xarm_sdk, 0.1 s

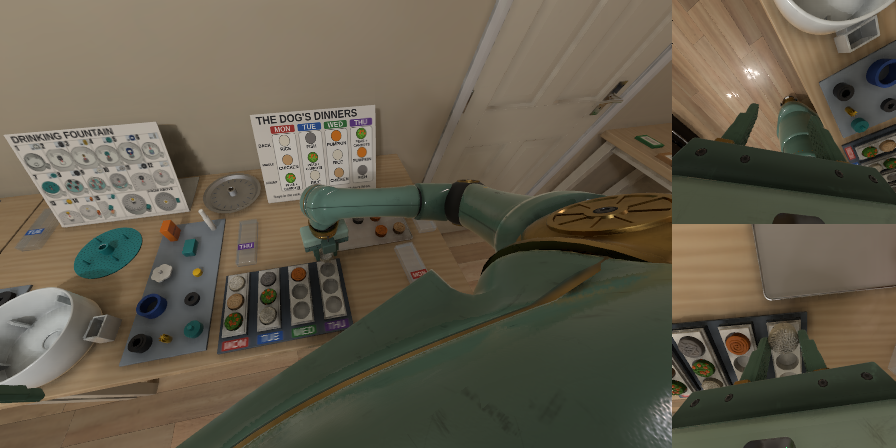R 369 -183 83, -1 0 -100, -25 -97 0, 39. L 349 432 160, 0 0 -100, 40 -91 0, 69. Base. Camera 94 -40 638, 50 -32 -80, -54 -84 0
right.set_servo_cartesian([368.5, -182.7, 82.5, 179.9, 0.3, -14.7])
right.set_gripper_position(302)
left.set_servo_cartesian([348.7, 431.9, 160.4, 179.9, -0.2, 23.8])
left.set_gripper_position(532)
base.move(0.0, 0.0, 0.0)

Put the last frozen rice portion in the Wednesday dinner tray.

right.set_servo_cartesian([351.5, -131.5, 82.4, 179.9, 0.4, -18.6])
right.set_gripper_position(267)
left.set_servo_cartesian([348.6, 432.0, 160.4, 179.9, -0.2, 23.8])
